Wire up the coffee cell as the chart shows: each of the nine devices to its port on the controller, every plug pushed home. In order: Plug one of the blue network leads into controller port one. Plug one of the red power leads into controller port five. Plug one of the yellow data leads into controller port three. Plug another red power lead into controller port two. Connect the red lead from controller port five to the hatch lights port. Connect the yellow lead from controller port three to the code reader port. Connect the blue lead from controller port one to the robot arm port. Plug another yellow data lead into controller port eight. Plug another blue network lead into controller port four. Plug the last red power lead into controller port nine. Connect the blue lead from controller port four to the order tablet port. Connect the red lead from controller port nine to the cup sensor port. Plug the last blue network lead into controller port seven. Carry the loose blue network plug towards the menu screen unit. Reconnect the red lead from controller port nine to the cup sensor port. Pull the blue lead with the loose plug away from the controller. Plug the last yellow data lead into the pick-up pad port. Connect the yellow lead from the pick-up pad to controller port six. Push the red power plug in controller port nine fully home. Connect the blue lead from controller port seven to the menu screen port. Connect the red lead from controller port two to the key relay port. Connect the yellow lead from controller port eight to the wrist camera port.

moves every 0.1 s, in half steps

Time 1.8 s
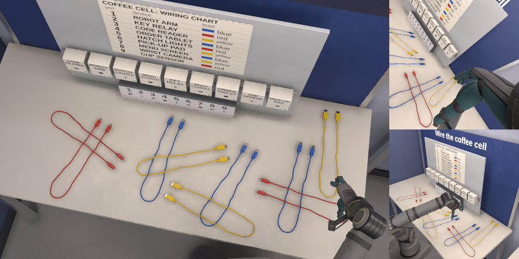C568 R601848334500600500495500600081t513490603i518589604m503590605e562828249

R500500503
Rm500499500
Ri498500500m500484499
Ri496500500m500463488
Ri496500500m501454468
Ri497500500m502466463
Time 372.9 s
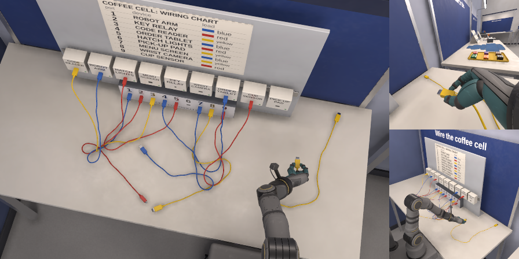C568 R585904378512564576599500484005t513526604i515550605m505538553e553820291

R384438529499508502500
R391436540499508502500
R405438555499506502500
R434452583499504502500t503515495
R468468607t503510497i500490496
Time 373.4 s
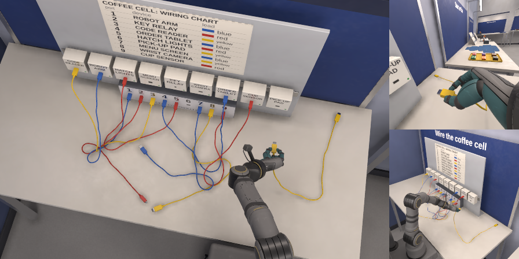C568 R565892389516564575598500479005t514526604i515550605m505538553e549821293

R500482621500502500500t503512496i500488495
R520490621t502514496i500487495
R526492608t502516495i502485495
R523492591
R519492567t501515495
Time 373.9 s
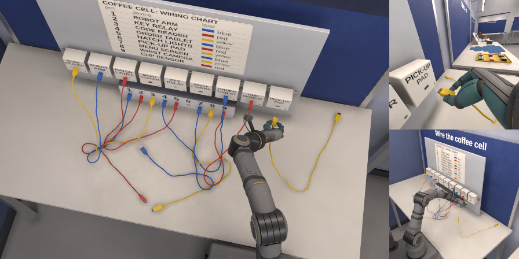C568 R568890412517565574598500478005t516527604i513551605m505538553e548828310

R516494548i502485494
R512496527
R507498513t499512496i502487495
Rt499507498i501492497m500500499
Rt499506499i501493498
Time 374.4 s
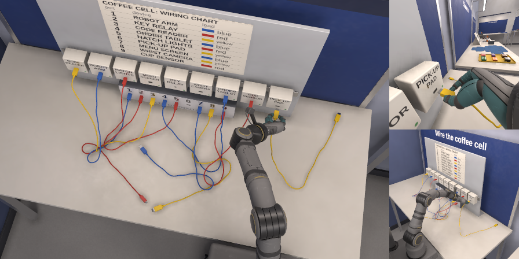C568 R569889417516564575598500479006t515526604i513551605m505538553e548831315

Rm500500501
Rt500507498m500500501
hold
hold
hold
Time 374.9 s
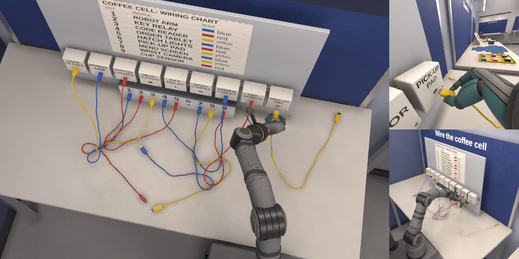C568 R569889417516564575598500479006t515526605i513551605m506538553e548831315

hold
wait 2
R503498500494496498500
R503498500488492496500
R504496501488490496500
R503498502491492495500t499506498
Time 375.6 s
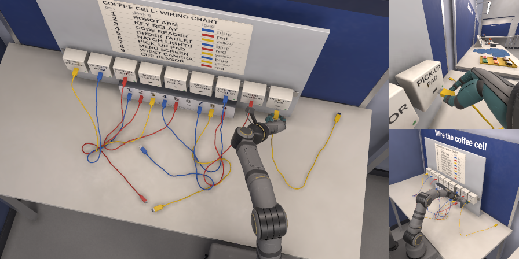C568 R569889417515568572598497483006t515526604i513551605m506538553e549831314

R502498501
hold
hold
hold
R502500504497500500500
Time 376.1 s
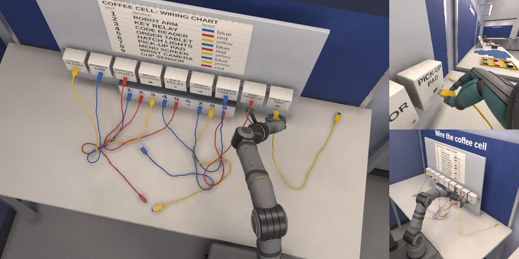C568 R569889417514569571599496484006t513525604i513551605m506538553e549831314

R501500508
R501502511
R503502512
R504500511
R506498512
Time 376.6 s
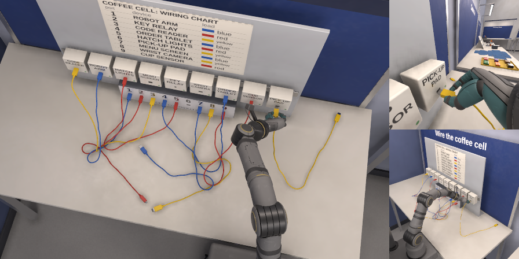C568 R570889419514570570599495484006t513525604i513551605m506538553e549832316

R504498511502502507500
R503498512503506512500
hold
Rt502508498i501490497
Rt503510498i502489496
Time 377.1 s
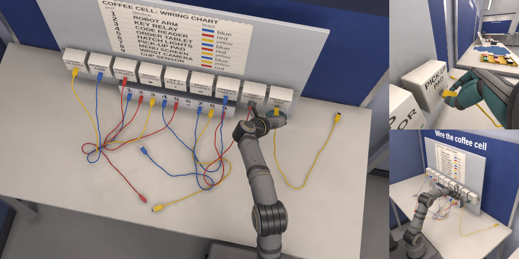C568 R570889421513570571598501481006t512526604i513551605m506538553e549833317

Rt503512497i502487495
Rt503514496i503486494
Rt503516495i503485494m500500499
Ri503484494
R502500504
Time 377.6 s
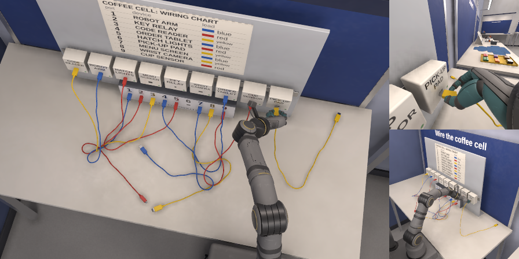C568 R570889421513570571598501481005t513526604i515550605m506538552e550833317

hold
hold
R500500497
R499500492
R498500486
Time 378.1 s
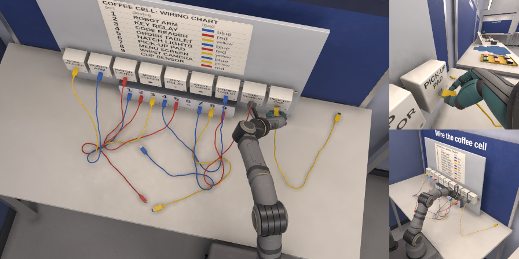C568 R570889420513569571598501482005t513526604i515550605m506538552e549833317

R498500483t504510497i500489496
Rt503506499i499494498
Rm500500501
Rt500507498
hold
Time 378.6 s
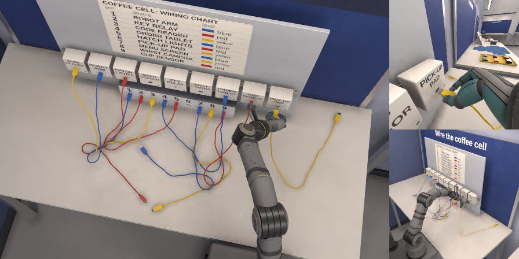C568 R569889418513569571598501482006t516525605i513550605m506538553e549832315

hold
hold
hold
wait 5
Rt499507498m500500501
hold
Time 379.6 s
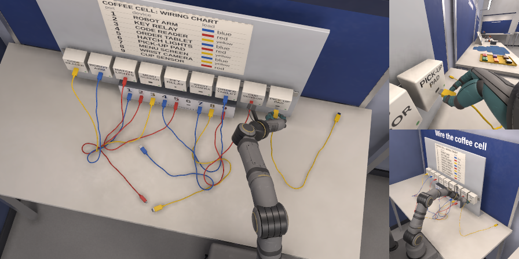C568 R569889418513569571598501482006t515525605i513550605m506538553e549832315

hold
hold
hold
hold
hold
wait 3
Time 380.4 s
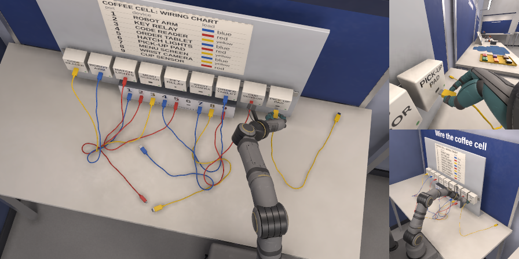C568 R569889418513569571598501482006t514525604i513550605m506538554e549832315

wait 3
R503498502494504501500
R505496504490506500500
R505496506490506500500
R505498509
R504498511
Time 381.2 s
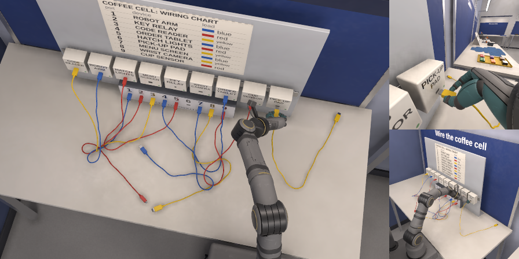C568 R570889419515573567598500479006t514525604i513550605m506538554e549833318

R504500511
R504500511501504506500
R504498511503506512500
R503498510
R502498507502504507500t500508498i501492497m500500499
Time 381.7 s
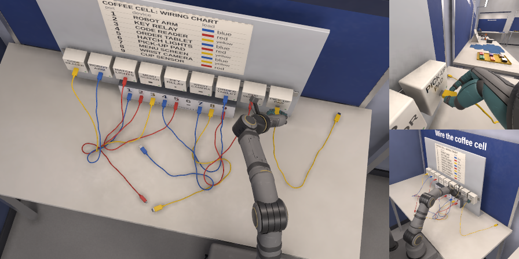C568 R570889421513573567597504476006t513525604i513551605m506538554e550835319

Rt501510498i502490497
Rt502511497i502488496
Rt502513496i502487495
Rt503514495i503485494
Rt503516495i503484494
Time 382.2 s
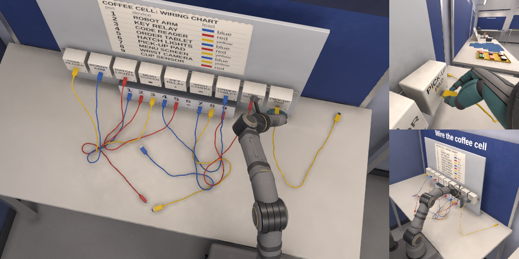C568 R570889421513573567597506475005t512526604i513550605m506538553e550835320

hold
hold
R499502504502502501500t504522491i504477489
R496506505500508503500t504524490i504476488
R495506506500510503500i505475488
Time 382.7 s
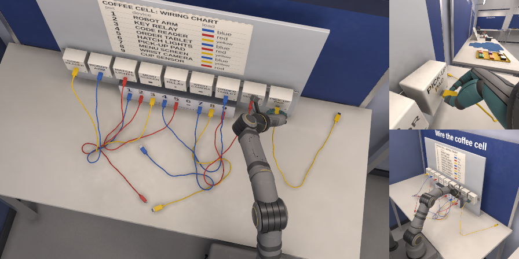C568 R570889421514573567596506474005t513527604i513550605m506538553e550835320

R497504510500508503500t504524490
R500502513
R502504517
R503504520
R503504520
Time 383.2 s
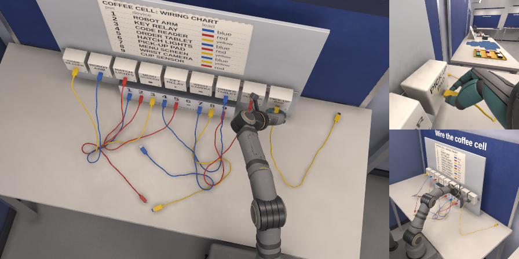C568 R570889423516573567595507470004t511528604i513551605m506538553e550838323

R504502518
hold
hold
Rt506522491
hold
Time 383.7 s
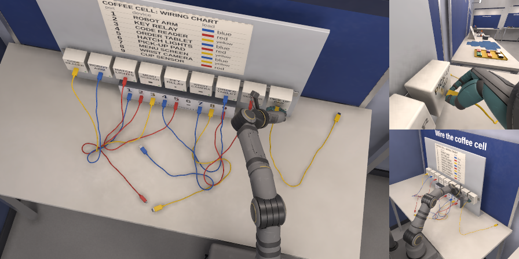C568 R570889424515573567595507470003t512529604i513550605m506538553e550839324

hold
R501502506
R502502504t505520492i504477489
R500502503t505519493i504478490
Rt505518494i504479491
Ri503480491
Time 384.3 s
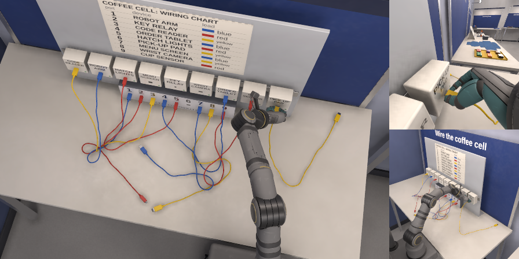C568 R570889424516573567595507470005t513527604i513551605m506538553e550838323

Rt504518494
Ri504481492
Rt504517494
hold
Ri503482492
hold
hold
R502500501
hold
hold
hold
R502500501
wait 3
Rt503512496i502487495
Rt501503499i501496499
Rt500499500i500501500
Rt500499500i500501500
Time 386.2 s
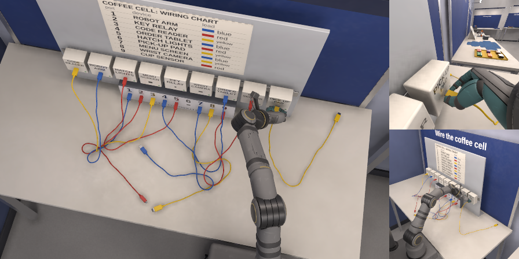C568 R570889424515573567595507470007t513525604i513553605m506538553e550838323

Rt500498500i500501500
Rt500498500i500502500
Rt500496500i500504500
hold
Rm500499503
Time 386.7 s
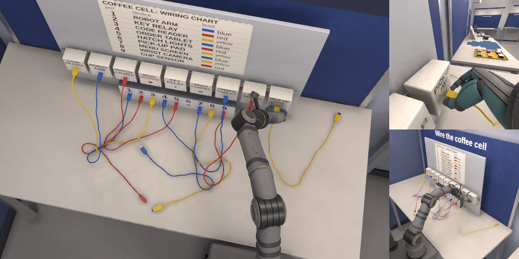C568 R570889424515573567595507470013t513521604i513557605m506538553e550838323

Rm500499506
R501500498501500498500i500501500m500499506
R499502492508494493500m500500505
R497504485513488487500m500500502
R495506481515486484500m500500502
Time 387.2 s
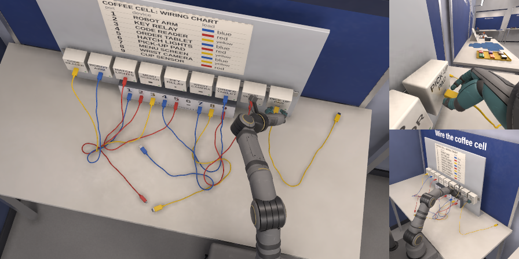C568 R570890423516569571597504474014t513521604i513558605m506536560e549836321

R495504481514488485500m500500502
hold
R499502494505496496500
hold
hold
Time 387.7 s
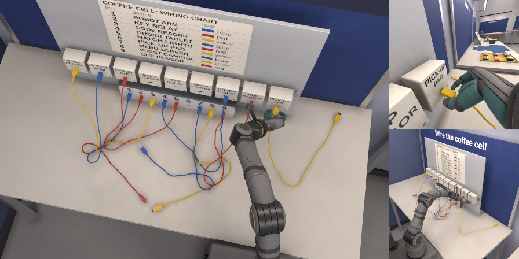C568 R569890421516564575598501479014t513521604i513558605m506536562e548833318

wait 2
Rt500505500i500495500
R501500498
Ri500495500
Rt499504500i500495500
Rt500504500i500498500
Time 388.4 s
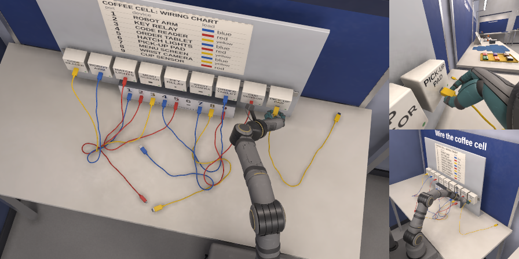C568 R569890421516564575598500479007t513525605i513553606m506536562e548833318

Rt500503499i500496499
Rt501509497i502489496m500500498
Rt502515494i503483493m500500497
Rt502517494i503482493
Rt501518494m500500497
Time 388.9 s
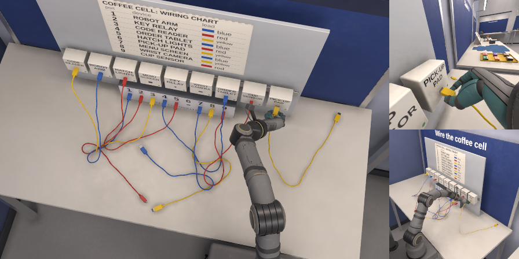C568 R569890421516564575598500479004t513527604i513551605m506536559e548833318

R503498500t501517494
R504496498m500500497
R506494499
hold
Rm500500497
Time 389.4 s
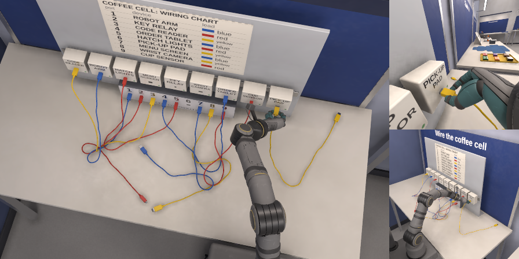C568 R570890421516564575598500479004t512527604i513551605m506536556e548833317

hold
hold
R500500500500504503500t504524490i505476489m500501499
R499502502502508507500t504526488i505474487
R499502504502508507500t504527488
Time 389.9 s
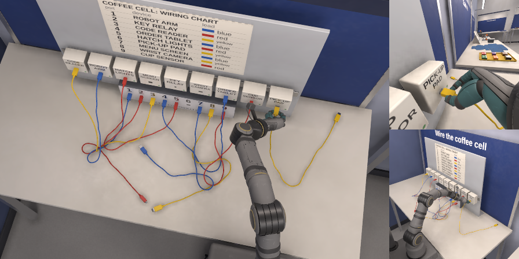C568 R569890421517564575597503476004t512528604i513551605m506537553e548833318

R501502508i505473487
R504500511
R505500514t505526488
R505500516
R504500518
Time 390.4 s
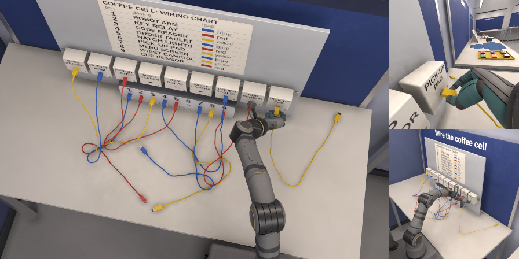C568 R570890421517564575597504475003t510529603i513552605m506537553e548835319

hold
R502502517
hold
Rt509524489
hold
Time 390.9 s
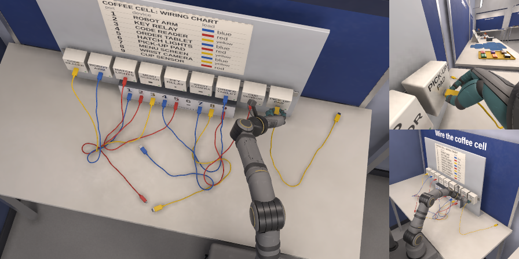C568 R570890423517564575597504475003t511529603i514552605m506537553e548835320

hold
hold
hold
Rt507522490i504475488
R499500504t507520492i504477490
Rt507519493i504478491
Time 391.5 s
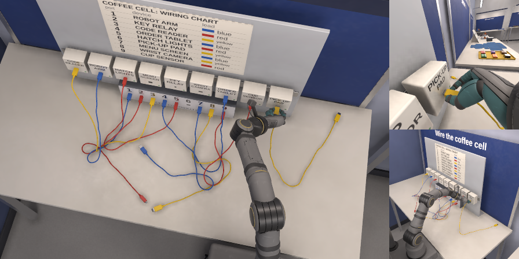C568 R570890423517564575597504475004t512529604i513552605m506537553e548835320

R498500503t507518493i504479491
Rt506518493i504480492
Rt506517493i504481492
Rt505517494
Rt504516494i499480491
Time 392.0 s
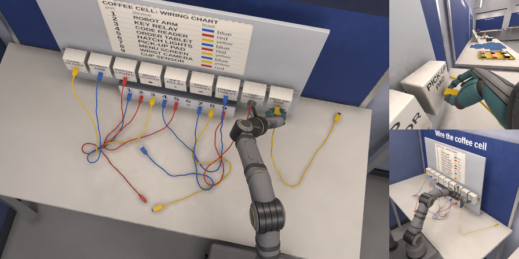C568 R570890422517564575597504474004t514529604i518552606m506537553e548835320

hold
hold
Rt505516494i502482493
hold
R502500501500500500500
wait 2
